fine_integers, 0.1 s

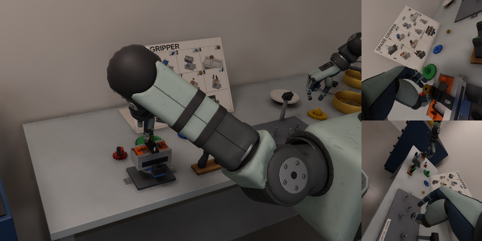R 430 -280 1018, 0 -1 -100, 42 91 -1, 10, tips 12 23 104, 12 56 105, 5 37 62, -8 34 55. L 521 262 947, 1 -1 -100, -90 44 -1, 27, tips 10 -19 104, 21 -59 105, 5 -57 105, -8 -35 48. Base. Camera -292 611 1520, 75 -42 -51, -45 -89 6
43004,-28040,101839,-6827,-30651,121,1017,1239,2330,10423,1244,5555,10522,508,3658,6183,-847,3356,5547,52081,26207,94725,-16675,26618,-136,2673,1004,-1894,10391,2058,-5910,10524,455,-5744,10502,-831,-3548,4765,0,0,0

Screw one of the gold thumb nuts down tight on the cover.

43075,-28011,101826,-6829,-30655,108,1020,1245,2313,10425,1217,5527,10515,498,3671,6208,-846,3355,5557,52115,26152,94732,-22133,22277,-123,2580,1229,-1998,10435,2064,-5938,10525,454,-5898,10500,-833,-3471,5125,18,18,2
